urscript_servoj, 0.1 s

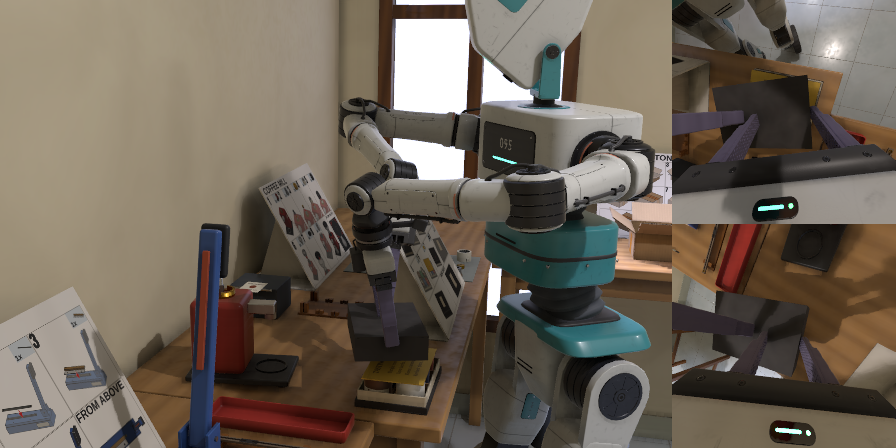R joints 97 27 -108 120 -107 58 111, 399 0 936, 22 29 -93, -18 -92 -33, 61. L joints 89 34 -95 93 -77 84 -135, 435 115 940, -21 -14 -97, 20 96 -18, 96. Torso joints 403. Base. Camera 934 1407 1457, -29 -93 -23, -96 30 1
servoj([1.6984, 0.4739, -1.8773, 2.0946, -1.8655, 1.0180, 1.9397]) # right
rq_move(134) # right
servoj([1.5462, 0.5878, -1.6522, 1.6179, -1.3393, 1.4705, -2.3551]) # left
rq_move(64) # left
set_torso([0.403])
set_base([0.000, 0.000, 0.0000])

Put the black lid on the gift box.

servoj([1.6901, 0.3887, -1.8669, 2.1248, -1.9548, 1.0655, 2.2057]) # right
rq_move(136) # right
servoj([1.5368, 0.5994, -1.6434, 1.6174, -1.3319, 1.4894, -2.4992]) # left
rq_move(66) # left
set_torso([0.404])
set_base([0.000, 0.000, 0.0001])
